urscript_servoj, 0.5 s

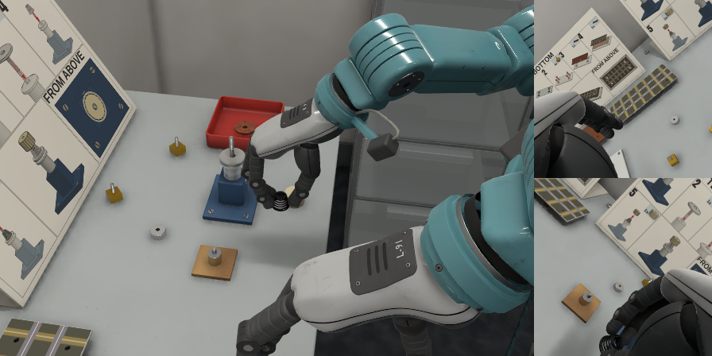R joints 14 24 -31 117 1 -84 42, 440 -176 93, 0 0 -100, 100 -8 0, 15, tips 15 32 125, 24 61 126, 6 62 125. L joints 16 0 -23 139 -11 -115 16, 387 135 228, 0 0 -100, -100 0 0, 96, tips 15 12 123, 21 -106 124, 4 -106 125. Torso joints 367. Base. Camera 427 378 614, 4 -75 -66, -100 -7 1
servoj([0.2500, 0.4103, -0.5481, 2.0449, 0.0227, -1.4583, 0.7341]) # right
rq_move(215) # right
set_thumb([0.015, 0.032, 0.125]) # right
set_index([0.024, 0.061, 0.126]) # right
set_middle([0.006, 0.062, 0.125]) # right
servoj([0.2853, -0.0072, -0.3938, 2.4275, -0.1896, -2.0093, 0.2750]) # left
rq_move(0) # left
set_thumb([0.015, 0.012, 0.123]) # left
set_index([0.021, -0.106, 0.124]) # left
set_middle([0.004, -0.106, 0.125]) # left
set_torso([0.367])
set_base([0.000, 0.000, 0.0000])

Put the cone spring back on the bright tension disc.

servoj([0.4160, 0.4717, -0.3979, 2.0452, 0.2402, -1.5850, 0.6085]) # right
rq_move(225) # right
set_thumb([0.015, 0.034, 0.124]) # right
set_index([0.024, 0.060, 0.125]) # right
set_middle([0.006, 0.061, 0.125]) # right
set_base([0.000, 0.000, 0.0003])
